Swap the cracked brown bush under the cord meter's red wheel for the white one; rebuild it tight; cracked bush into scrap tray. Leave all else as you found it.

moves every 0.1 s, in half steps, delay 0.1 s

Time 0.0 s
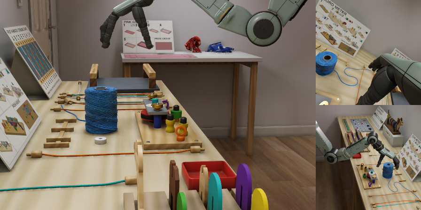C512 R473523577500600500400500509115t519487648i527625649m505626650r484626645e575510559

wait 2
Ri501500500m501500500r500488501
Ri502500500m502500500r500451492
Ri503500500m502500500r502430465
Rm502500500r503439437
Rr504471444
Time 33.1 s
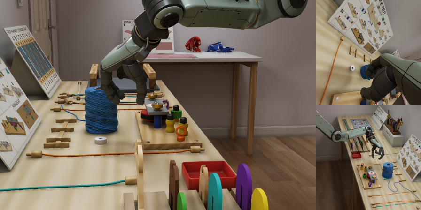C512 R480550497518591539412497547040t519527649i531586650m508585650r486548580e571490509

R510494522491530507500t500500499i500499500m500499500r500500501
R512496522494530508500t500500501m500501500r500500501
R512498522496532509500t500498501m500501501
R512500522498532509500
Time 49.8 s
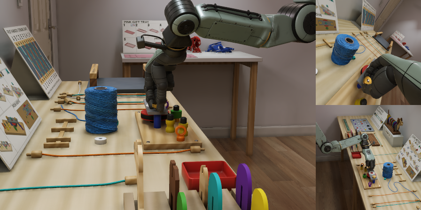C512 R497560523501600501471500596019t519537648i531575649m508574649r486551568e592507529

R500502500499424502500
R498502501500428500500
R498502499500430500500
R500502500499436502500
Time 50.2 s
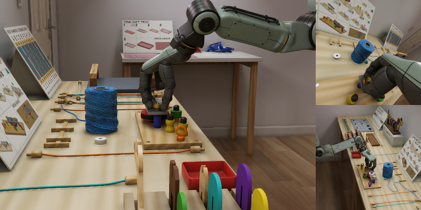C512 R497560523501600501417500556019t519536648i531574649m508574649r486552568e605512536

R500502500499438502500
R498502499499440502500
R498502499498444501500
R499502498500444500500
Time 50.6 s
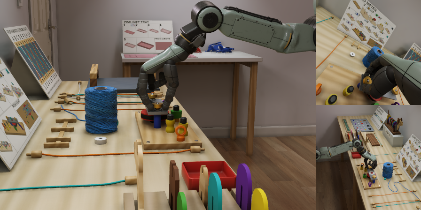C512 R497560523500600501401500512019t520537648i531574649m508574649r486552568e611513541

R499502498500442500500
R499500498498442501500
R499500498498442501500
R499502498500440500500
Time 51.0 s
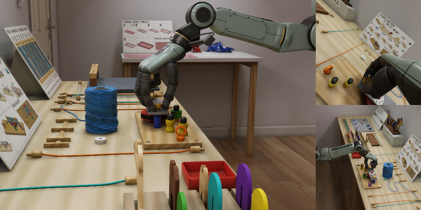C512 R497560523500600501405500469019t519537648i531574649m508574649r486552568e609513543

R499500498500438500500
R499500498498436501500
R498502499498430499500
R498500499499426498500
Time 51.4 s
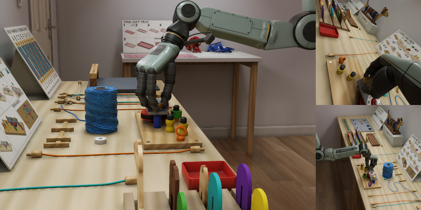C512 R497560523499600500430499428019t519536648i531574649m508574649r486552568e600511545

R499502498500422500500
R499502498500420500500
R499502498501418498500
R499502498501418498500
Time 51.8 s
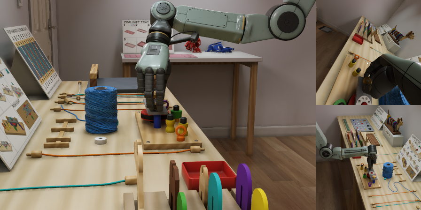C512 R497560523498600499483499401018t519536648i531574649m508574649r486552568e583504548

R499500498499428498500
R501500498501442498500
R501500498501456498500
R502500499502470499500
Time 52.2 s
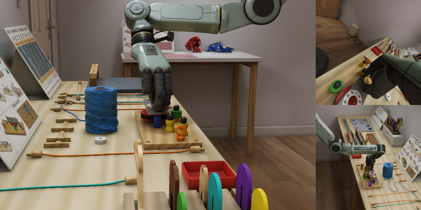C512 R497560523499600499537499407018t520536648i531574649m508573649r486552568e567494547

R502498499502484499500
R502496499
hold
R502494499
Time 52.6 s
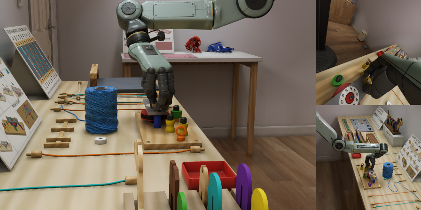C512 R497560523500600499550499414018t520536648i531574649m508573649r486552568e562490546

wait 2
Rt500515496i499493498m500494498
Rt500501500i500499500m500499500
Rt500499500i500501500m500501500
hold
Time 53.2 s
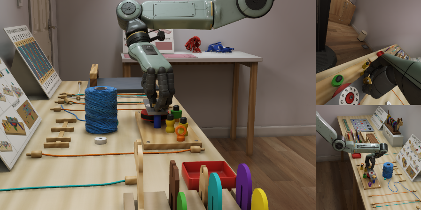C512 R497559523500600499550499414020t519535649i531575650m508574650r486552568e562490546

R500498500t500500499i500501499m500501499
Ri500501500
Rt500497500i500505500m500504500
Rt500494500i499509500m500509500r500498505
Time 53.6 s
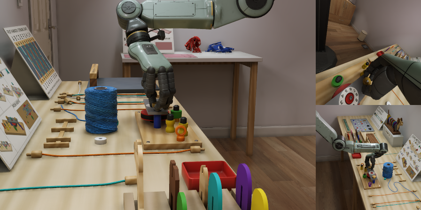C512 R497559523500600499550500413024t519533648i531577649m508576649r486552568e562490545

Ri499507500r500497508
Rt500497500i500503500m500505500r500497508
Rr500499507
hold
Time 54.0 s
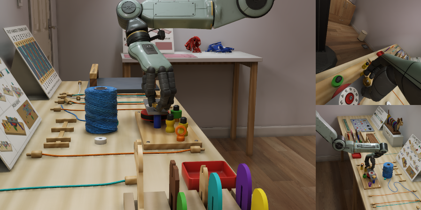C512 R497559523500600500550500413037t519528649i531584649m508584649r487548576e562490545

Rt500501500r500500503
hold
R500498500500506500500
R500498500500518500500
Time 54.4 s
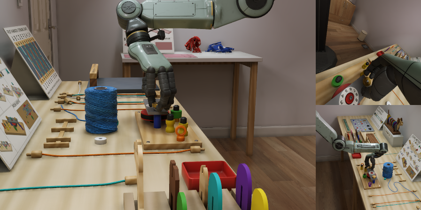C512 R497559523500600500549500413036t519529649i531583649m508584649r487548579e562490545

R501500502500534500500
R501502502500550500500
R500500500500564500500
R500500500501576502500
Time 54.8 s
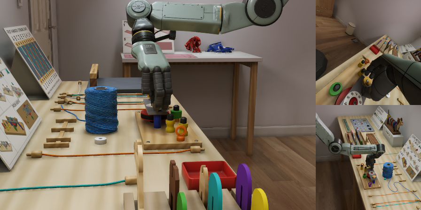C512 R497559523500600500520500402036t519529649i531583649m508584649r487548579e569496547

R502502499499582502500
R502502499499582502500
R502502499500580500500
R502502499500576500500
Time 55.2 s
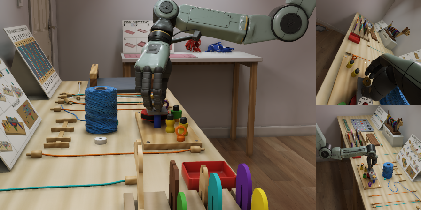C512 R497559523500600500459500409036t519529649i531583649m508584649r487548579e588506547

R500502500501570502500
R499502498501566502500
R499502498501564502500
R500502500502560501500
